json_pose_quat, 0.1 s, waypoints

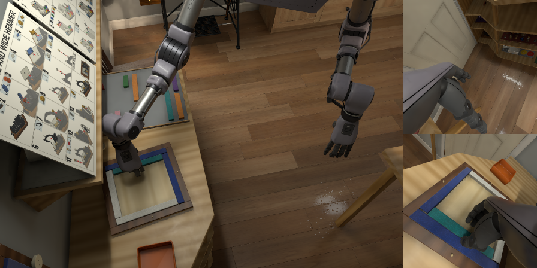R 515 -381 847, -28 -18 -94, 70 63 -33, 32, tips 14 23 125, 23 70 125, 5 70 125, -11 40 66, -27 38 59. L 223 299 915, -38 0 -92, -92 -1 38, 96, tips 15 12 123, 26 -105 124, 5 -106 125, -16 -106 122, -40 -102 103. Base. Camera 976 65 1881, -53 -20 -82, -32 95 -3
{"right": {"position": [0.515, -0.381, 0.847], "rotation": [0.093, -0.405, -0.899, 0.141], "gripper": 0.032, "thumb": [0.014, 0.023, 0.125], "index": [0.023, 0.070, 0.125], "middle": [0.005, 0.070, 0.125], "ring": [-0.011, 0.040, 0.066], "little": [-0.027, 0.038, 0.059]}, "left": {"position": [0.223, 0.299, 0.915], "rotation": [0.139, 0.697, -0.690, -0.138], "gripper": 0.096, "thumb": [0.015, 0.012, 0.123], "index": [0.026, -0.105, 0.124], "middle": [0.005, -0.106, 0.125], "ring": [-0.016, -0.106, 0.122], "little": [-0.040, -0.102, 0.103]}, "base": [0.000, 0.000, 0.000]}

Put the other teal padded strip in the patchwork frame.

{"right": {"position": [0.501, -0.381, 0.859], "rotation": [0.088, -0.404, -0.899, 0.141], "gripper": 0.033, "thumb": [0.015, 0.023, 0.125], "index": [0.022, 0.070, 0.125], "middle": [0.005, 0.071, 0.126], "ring": [-0.012, 0.040, 0.064]}, "left": {"position": [0.224, 0.299, 0.916]}}
